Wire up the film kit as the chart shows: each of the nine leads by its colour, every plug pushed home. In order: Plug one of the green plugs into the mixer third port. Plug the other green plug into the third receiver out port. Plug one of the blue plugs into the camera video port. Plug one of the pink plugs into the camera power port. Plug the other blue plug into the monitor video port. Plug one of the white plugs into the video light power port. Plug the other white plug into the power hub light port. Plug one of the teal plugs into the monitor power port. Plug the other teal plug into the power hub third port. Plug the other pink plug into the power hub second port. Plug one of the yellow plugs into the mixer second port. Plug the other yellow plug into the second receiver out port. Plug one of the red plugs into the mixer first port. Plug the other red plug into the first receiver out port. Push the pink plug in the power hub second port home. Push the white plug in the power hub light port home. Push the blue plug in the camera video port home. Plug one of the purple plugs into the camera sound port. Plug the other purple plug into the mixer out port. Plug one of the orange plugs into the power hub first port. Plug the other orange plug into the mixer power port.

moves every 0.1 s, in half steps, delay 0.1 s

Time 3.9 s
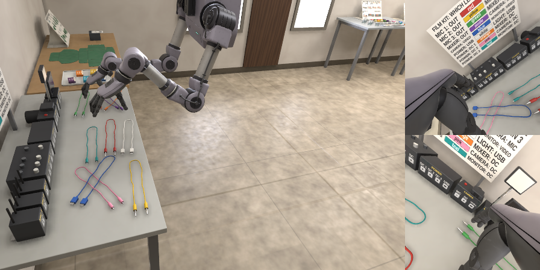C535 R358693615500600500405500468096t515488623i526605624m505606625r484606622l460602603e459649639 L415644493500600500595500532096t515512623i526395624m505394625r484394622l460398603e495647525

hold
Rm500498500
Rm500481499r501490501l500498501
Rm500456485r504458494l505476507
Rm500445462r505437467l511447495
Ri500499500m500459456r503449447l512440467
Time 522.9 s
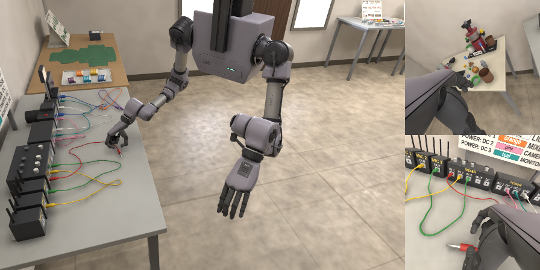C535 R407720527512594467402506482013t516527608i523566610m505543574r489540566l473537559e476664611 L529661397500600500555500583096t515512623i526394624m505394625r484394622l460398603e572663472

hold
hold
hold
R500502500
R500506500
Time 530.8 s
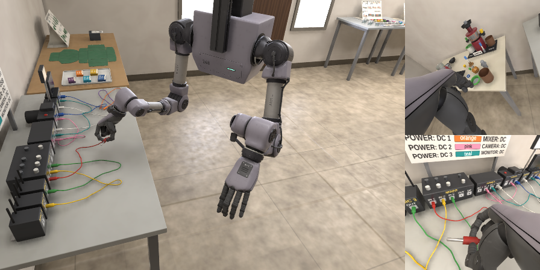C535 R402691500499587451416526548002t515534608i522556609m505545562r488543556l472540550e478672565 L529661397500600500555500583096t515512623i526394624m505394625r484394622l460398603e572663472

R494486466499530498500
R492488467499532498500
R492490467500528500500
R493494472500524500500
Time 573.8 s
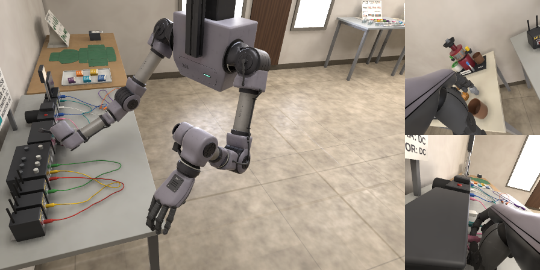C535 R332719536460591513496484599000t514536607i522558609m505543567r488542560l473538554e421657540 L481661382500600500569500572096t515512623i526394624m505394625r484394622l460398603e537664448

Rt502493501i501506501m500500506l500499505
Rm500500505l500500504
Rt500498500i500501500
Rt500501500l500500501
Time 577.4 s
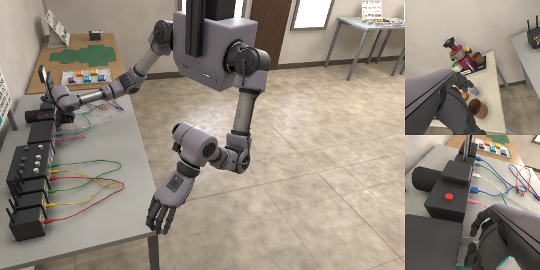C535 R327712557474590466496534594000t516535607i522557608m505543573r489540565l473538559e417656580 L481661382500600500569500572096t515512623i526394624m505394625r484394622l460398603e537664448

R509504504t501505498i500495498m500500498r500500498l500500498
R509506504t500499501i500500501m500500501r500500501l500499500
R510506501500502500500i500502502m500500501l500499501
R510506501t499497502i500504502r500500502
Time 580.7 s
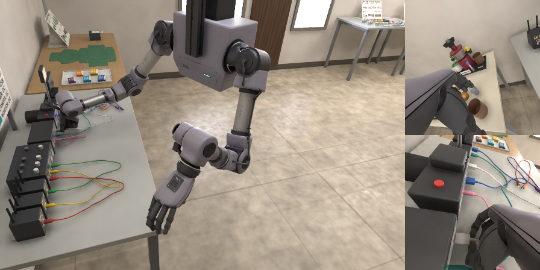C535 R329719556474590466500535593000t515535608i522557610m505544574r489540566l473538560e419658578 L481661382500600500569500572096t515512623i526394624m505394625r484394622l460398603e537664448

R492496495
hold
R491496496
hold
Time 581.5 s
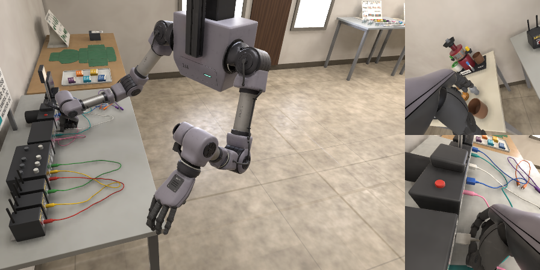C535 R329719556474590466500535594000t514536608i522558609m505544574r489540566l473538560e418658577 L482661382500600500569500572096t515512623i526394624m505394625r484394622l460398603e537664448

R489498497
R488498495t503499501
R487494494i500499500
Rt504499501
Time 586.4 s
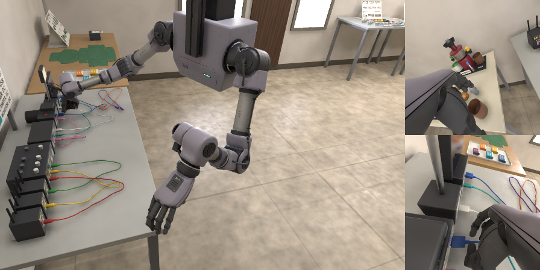C535 R318714596474591467500534594003t516533609i522560610m505544574r489540566l473538560e411644597 L481661382500600500569500572096t515512623i526394624m505394625r484394622l460398603e537664448

R499508503
R501510502
R500508500
R500508500
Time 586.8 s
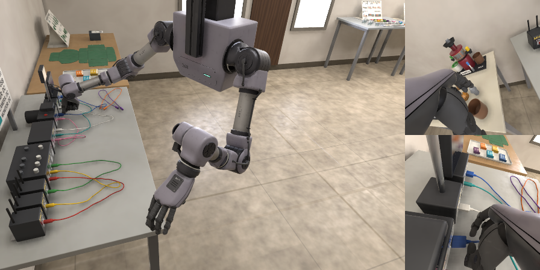C535 R317716596474591467500534594003t516533609i522560610m505544574r489540566l473538560e410644596 L481661382500600500569500572096t515512623i526394624m505394625r484394622l460398603e537664448

R500510500
R502510499
R502510499
R500508500
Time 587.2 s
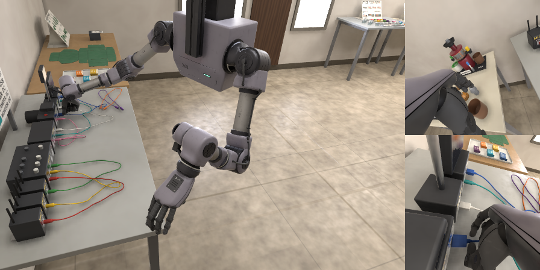C535 R317718596474591467500534594003t516533609i522560610m505544574r489540566l473538560e410645595 L481661382500600500569500572096t515512623i526394624m505394625r484394622l460398603e537664448

hold
hold
R500500500
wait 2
R499502498i500499500
R498504497t500503498i500497498m500500499r500500499l500500499
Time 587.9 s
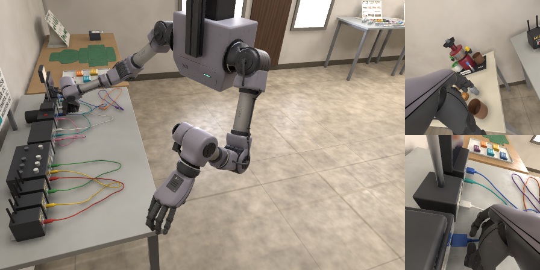C535 R318719596474591467500534594003t516533609i522560610m505544574r489540566l473538560e410645594 L481661382500600500569500572096t515512623i526394624m505394625r484394622l460398603e537664448

R497504495t500501500i500498500m500500499r500501500l500499500
R498502497t500502499i500498499r500501500
R498500497t501504498i500496498m500500498r500500498l500500499
R498500497t501508496i499493496m500500497r500500497l500500497
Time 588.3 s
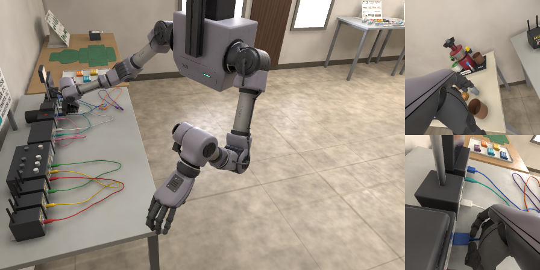C535 R317720595474591467500534594000t516535608i522557609m505544574r489541566l473537559e410646592 L481661382500600500569500572096t515512623i526394624m505394625r484394622l460398603e537664448

Rt501506498m500500497r500500497
R499500498t500500501i500499501m500500497r500500497l500500498
Ri500500501m500500497r500500497l500500498
Rm500500497
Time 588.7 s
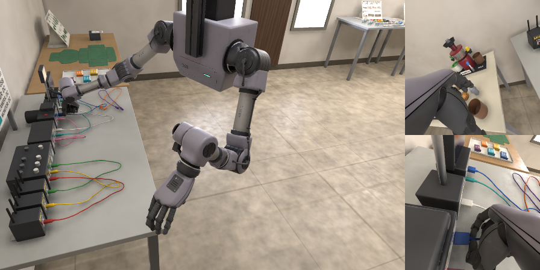C535 R317720595474591467500534594000t516538607i522555608m505544570r489541562l473538556e410646592 L481661382500600500569500572096t515512623i526394624m505394625r484394622l460398603e537664448

Rt500501500i500499500r500501498l500501498
Rm500500499r500501500l500501499
Rt500500501m500500502r500500501l500501501
R499498498m500500503r500499503l500500502
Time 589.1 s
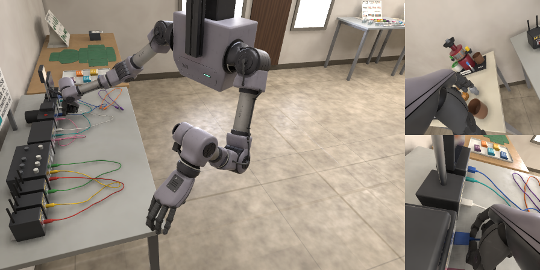C535 R317720595474591467500534594000t515538608i522555609m505544568r488541560l473538555e410646592 L481661382500600500569500572096t515512623i526394624m505394625r484394622l460398603e537664448

R498498497i500500501m500500503
R495498496m500500502r500500502l500499502
R494498497m500500502r500500502
R494498497
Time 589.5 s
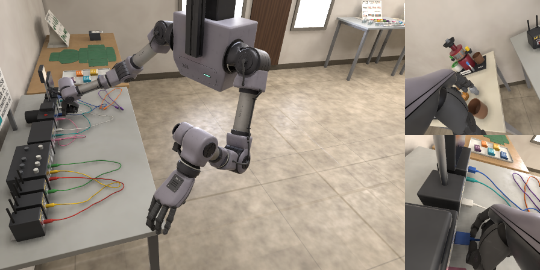C535 R317719594474591467500534594000t515538608i522556610m505544571r489541563l473538557e409646591 L482661382500600500569500572096t515512623i526394624m505394625r484394622l460398603e537664448

Rt501499500l500500501
Rm500500501r500500501
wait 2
R492496495
R491496493
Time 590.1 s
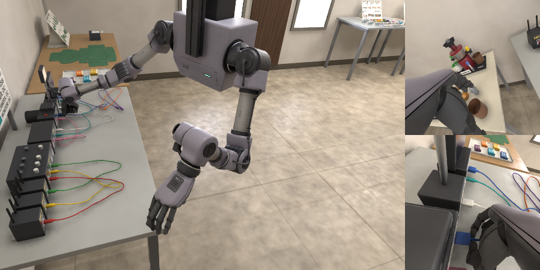C535 R317720594474591467500534594000t514537608i522556610m505544573r489540565l473538558e409646590 L482661382500600500569500572096t515512623i526394624m505394625r484394622l460398603e537664448

R489496493m500500501
R487494494i500499499
R487494494
R487494494
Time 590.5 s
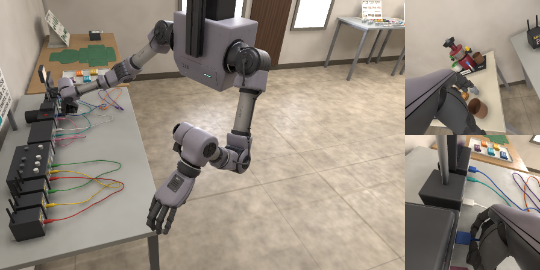C535 R316720594475591467500534594000t514538608i522556609m505544573r489540565l473538558e408646589 L482661382500600500569500572096t515512623i526394624m505394625r484394622l460398603e537664448

hold
hold
R491494496t501500500i500499500
R496494498t500499500i500499500
R499496498i500501500
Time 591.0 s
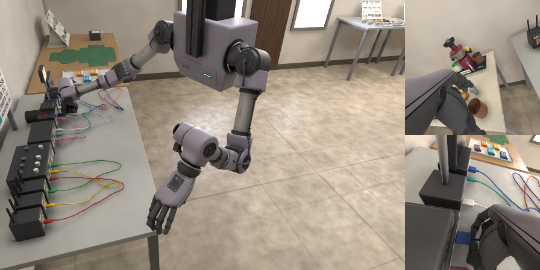C535 R316719594474591467500534594000t514538607i522556610m505544573r489540565l473538558e409646590 L482661382500600500569500572096t515512623i526394624m505394625r484394622l460398603e537664448

R503498501
R505500501t500498500i500501500
R509500504t500498500i500501500
Ri500502500
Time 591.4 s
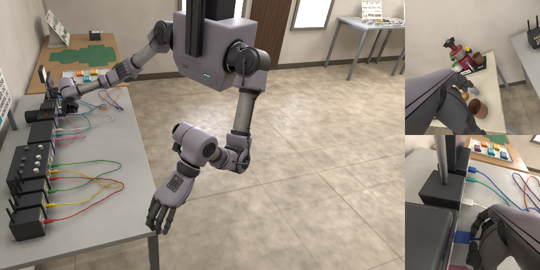C535 R317719594474591467500534594000t514536607i522558610m505544573r489540565l473538558e410646593 L481661382500600500569500572096t515512623i526394624m505394625r484394622l460398603e537664447

Rt500499500
R500500500t501499501i500501500r500500501l500500501
Rt501499501m500500501
Rt501499501
hold
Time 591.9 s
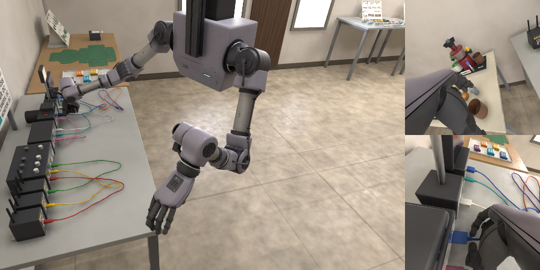C535 R318719594474591467500534594002t515534608i522559610m505544574r489540566l473538559e411646593 L481661382500600500569500572096t515512623i526394624m505394625r484394622l460398603e537664448

hold
R500494500
R499486503497502499500
R501474506498502501500
R504464507501498502500
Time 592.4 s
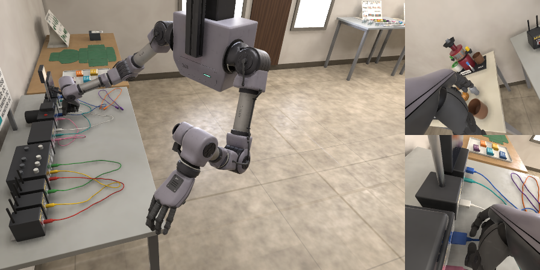C535 R318716595473590467500535594002t515534609i522559610m505544574r489540566l473538559e411644597 L481661382500600500569500572096t515512623i526394624m505394625r484394622l460398603e537664447

R511462507506490503500
R513462511513480506500
R517468513514476508500
R519476512513476506500
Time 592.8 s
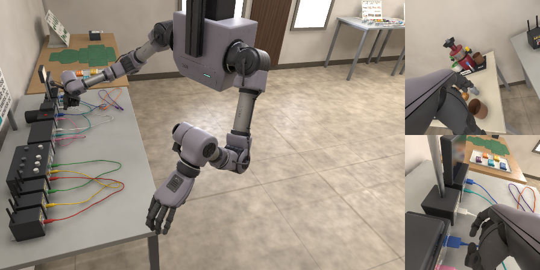C535 R321708597473592471488527596002t515534609i522559610m505544574r489540566l473538559e415639609 L481661382500600500569500572096t515512623i526394624m505394625r484394622l460398603e537664447

R516482511511476503500
R513488511507478500500
R511494507503482501500
R509498507503488501500
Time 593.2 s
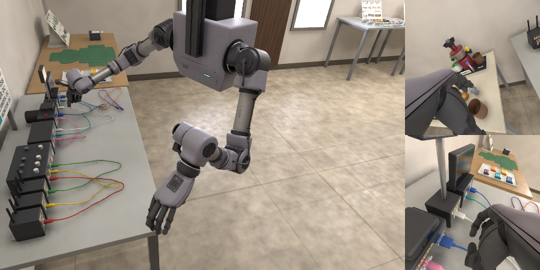C535 R324705600476593473472521594002t515534609i522559610m505544574r489540566l473538559e417632618 L481661382500600500569500572096t515512623i526394624m505394625r484394622l460398603e537664447

hold
hold
hold
R499500498
R500500496 B500500499
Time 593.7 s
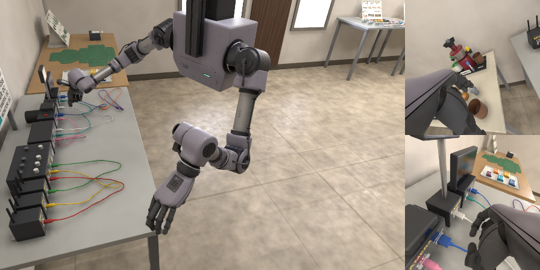C535 R324705600477593473470520593002t515534609i522559610m505544574r489540566l473538559e417631619 L481661382500600500569500572096t515512623i526394624m505394625r484394622l460398603e537664448

R498500492500498500500 B500500497
R496500486 B500500495
R494500482500498500500 B500499494
R493500476500496500500 B500499492
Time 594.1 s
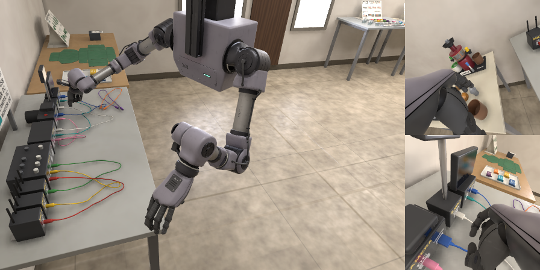C535 R325705600477593473470520593002t515534609i522559610m505544574r489540566l473538559e418633618 L480661382500600500570500572096t515512623i526394624m505394625r484394622l460398603e536664447

R492500475500496500500 B500499491
R492502470500496500500 B500499489
R490500467500494500500 B500499488
R488500463500494500500 B500499487
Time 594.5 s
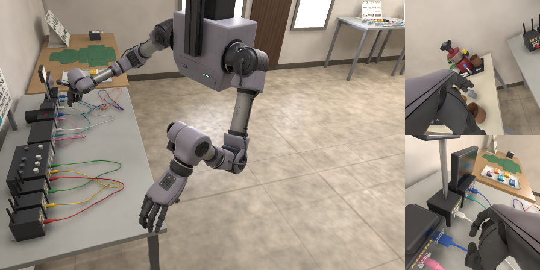C535 R325706600477593473470520593002t515534609i522559610m505544574r489540566l473538559e420638616 L475661384500600500572500569096t515512623i526394624m505394625r484394622l460398603e533664447

R487500459498494501500 B499499486
R486502453498494501500 B499499484
R486500453500494500500 B500498483
R485500446500492500500 B500498482
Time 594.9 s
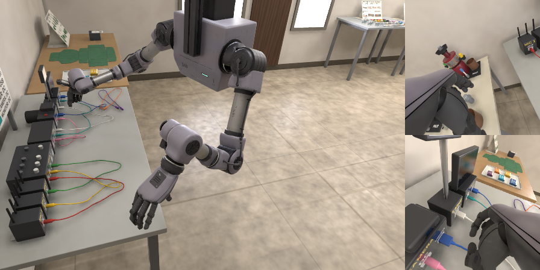C535 R325706599477593472469520593002t515534609i522559610m505544574r489540566l473538559e422645613 L468661386500600500575500566096t515512623i526394624m505394625r484394622l460398603e528664447

R482500446501492502500 B500498481
R484502445501492502500 B500498480
R482500438500492500500 B500498479
R482498438500492500500 B500499478
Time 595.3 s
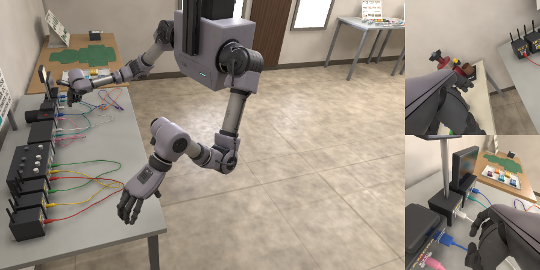C535 R324706599477593472469520593002t515534609i522559610m505544574r489540566l473538559e424650607 L459661390500600500579500562096t515512623i526394624m505394625r484394622l460398603e523664447

R483500436500490500500 B499498477
R482502434500490500500 B499498477
R479500433500490500500 B500498477
R480500431500490500500 B500498476
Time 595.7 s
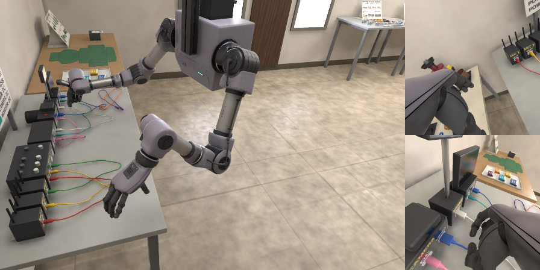C535 R324705599477593472469520593002t515534609i522559610m505544574r489540566l473538559e425654602 L449661395500600500583500556096t515512623i526394624m505394625r484394622l460398603e516664447

R481500428500490500500 B500498475
R480500431501490502500 B500498475
R479500429501490502500 B500498475
R480500426500490500500 B499498475
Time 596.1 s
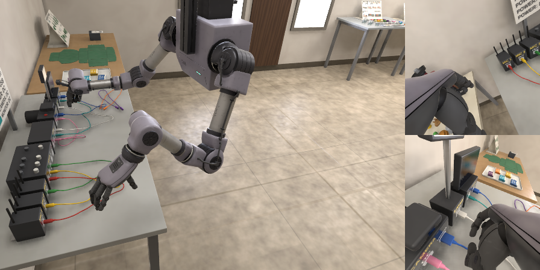C535 R324705598477593472468520593002t515534609i522559610m505544574r489540566l473538559e425655596 L438661400500600500587500550096t515512623i526394624m505394625r484394622l460398603e509664447

R480500431500490500500 B499498475
R482500434500492500500 B500497476
R480500431500490500500 B500497476
R478500432500490500500 B500498476
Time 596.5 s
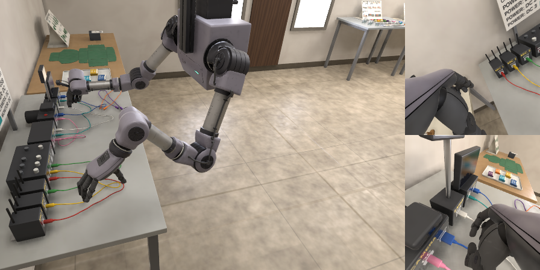C535 R324706598477593472469520593002t515534609i522559610m505544574r489540566l473538559e425655592 L428661407500600500590500543096t515512623i526394624m505394625r484394622l460398603e502664449

R482500434500490500500 B500498477
R485500435500492500500 B499498477
R482500438500492500500 B499498478
R483502440500492500500 B500498479
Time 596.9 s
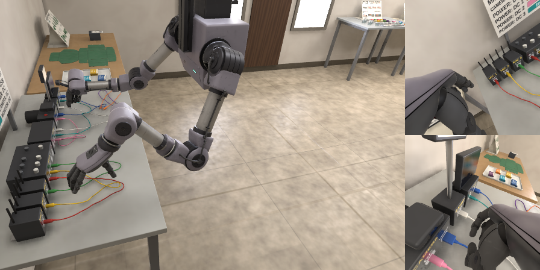C535 R324705598477593472469520593002t515534609i522559610m505544574r489540566l473538559e425652588 L419661414500600500593500537096t515512623i526394624m505394625r484394622l460398603e496664451

R484500442500492500500 B500499480
R484498445500492500500 B500499481
R487500450500492500500 B500498482
R485500451500492500500 B500498482
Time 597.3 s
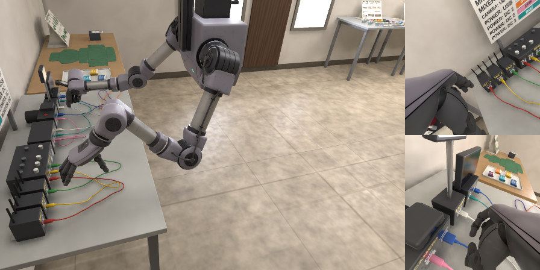C535 R324705597478593472468520593002t515534609i522559610m505544574r489540566l473538559e425650586 L412661420500600500595500531096t515512623i526394624m505394625r484394622l460398603e491664452

R484498454501494502500 B500498483
R488500456500494500500 B499499485
R490502459498494501500 B499499487
R491502466500494500500 B500499488
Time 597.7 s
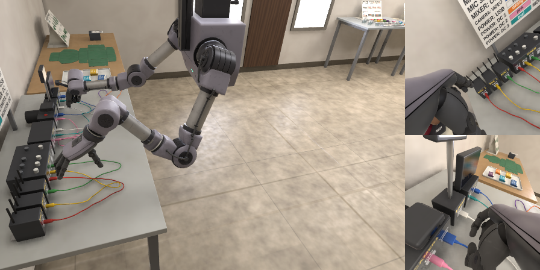C535 R323705597477593472468520593002t515534609i522559610m505544574r489540566l473538559e424647585 L406661426500600500596500527096t515512623i526394624m505394625r484394622l460398603e488664454

R492500470500496500500 B500499489
R491498473500496500500 B500499490
R494500478 B500499492
R494500482500498500500 B500500493
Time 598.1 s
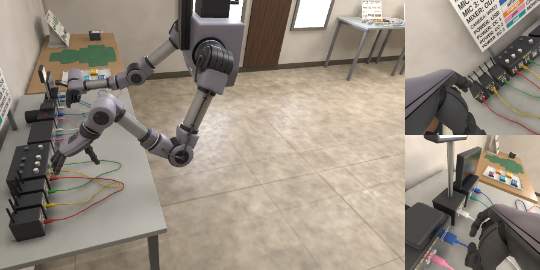C535 R324706597477593472468520593002t515534609i522559610m505544574r489540566l473538559e424645584 L402661430500600500597500523096t515512623i526394624m505394625r484394622l460398603e484664455

R494498485 B500500495
R498502489500498500500 B500500496
R499502494
R501500497
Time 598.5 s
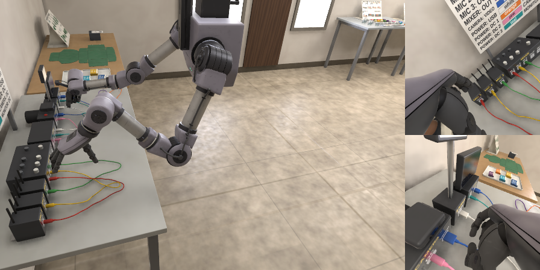C535 R323705597477593472468520593002t515534609i522559610m505544574r489540566l473538559e424644584 L401661432500600500598500522096t515512623i526394624m505394625r484394622l460398603e483664455

hold
hold
hold
R506500503498500501500t500497500i500502500
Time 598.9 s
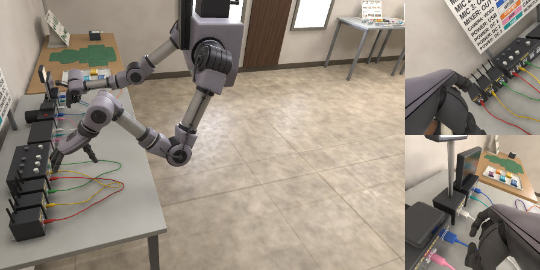C535 R324705597477593472468520593002t515534609i522559610m505544574r489540566l473538559e424644584 L401661432500600500598500522096t515512623i526394624m505394625r484394622l460398603e484664455

R514500508496500500500t500494500i500505500
R524502516496498500500
R532500523494494501500
R545500529490490503500
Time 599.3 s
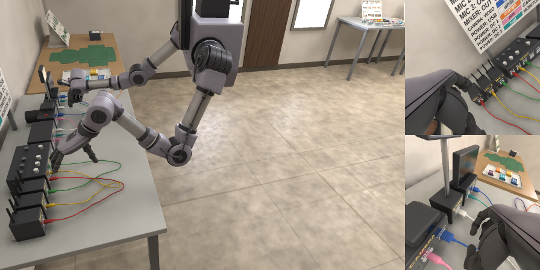C535 R327705599477592470467522592010t515529608i522564610m505544574r489540566l473538559e430651588 L401661432500600500598500522096t515512623i526394624m505394625r484394622l460398603e484664455

R555502535491486505500
R561502536492480507500
R565500536495474508500
R565498536497470506500
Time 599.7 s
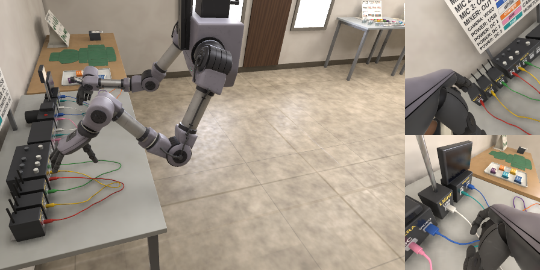C535 R337705605477590462457525587011t515528609i522564610m505544574r489540566l473538559e442659597 L401661432500600500598500522096t515512623i526394624m505394625r484394622l460398603e484664455

R560498535496470505500
R553500531496468505500
R546502526498468504500
R545502525498466504500
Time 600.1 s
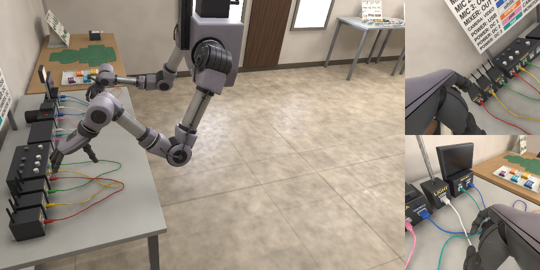C535 R352705613483588455436524572011t515528609i522564610m505544574r489540566l473538559e460664617 L401661432500600500598500522096t515512623i526394624m505394625r484394622l460398603e484664455

R542502524498466504500
R541502522497468502500
R540502521498468501500
R540502521498468501500
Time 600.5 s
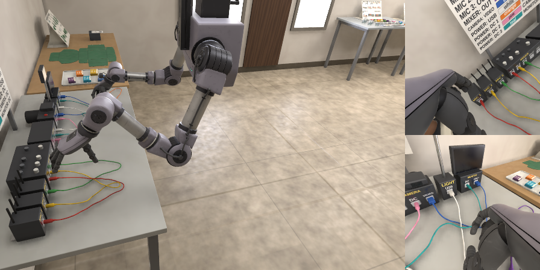C535 R362706617493587451419524554011t515528609i522564610m505544574r489540566l473538559e469661631 L401661432500600500598500522096t515512623i526394624m505394625r484394622l460398603e484664455

R540502521497468502500
R540502521497466502500
R539502519498466501500
R535502521498468501500
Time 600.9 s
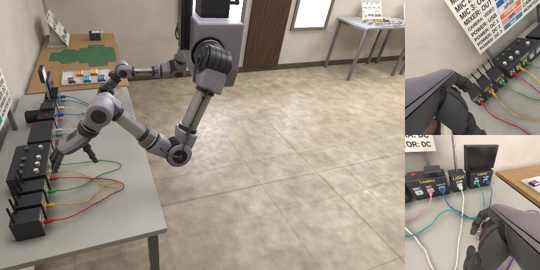C535 R371706621504587450408523532011t515528609i522564610m505544574r489540566l473538559e475653644 L401661432500600500598500522096t515512623i526394624m505394625r484394622l460398603e484664455

R533502525497468502500
R533504525498468504500
R532504523500470504500
R529506518501470506500
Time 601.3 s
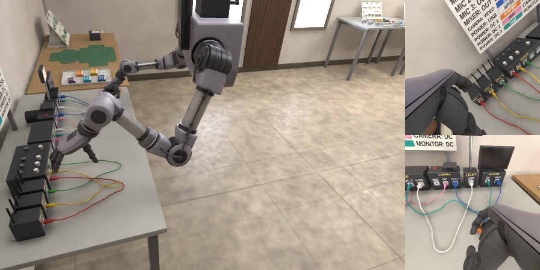C535 R379707626514586452403521509011t515528609i522564610m505544574r489540566l473538559e477644654 L401661432500600500598500522096t515512623i526394624m505394625r484394622l460398603e484664455

R528506516502468508500
R525506515502468508500
R521506513503470510500
R517506509506472510500
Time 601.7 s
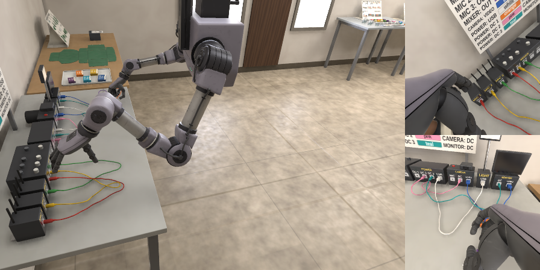C535 R385708630520588457402515486011t515528609i522564610m505544574r489540566l473538559e478639659 L401661432500600500598500522096t515512623i526394624m505394625r484394622l460398603e484664455

R515506505510472513500
R510508501510472513500
R506512499510474513500
R502530499507484508500
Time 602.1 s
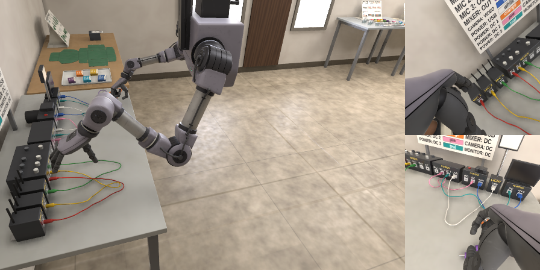C535 R388710631519593468406508467011t515528609i522564610m505544574r489540566l473538559e478638659 L401661432500600500598500522096t515512623i526394624m505394625r484394622l460398603e484664455

R500548500
R499548498
R499536498
hold
